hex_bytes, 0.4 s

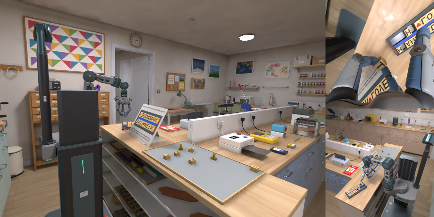R -350 250 1462, 0 100 0, 94 0 35, 21, tips 0 -20 157, 118 0 144, 0 20 157, -114 0 146. Base. Camera 417, 0 13 99, 100 -3 0

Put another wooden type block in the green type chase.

9008358EA800802C2DF68800800800800800800800800800800800800800800800
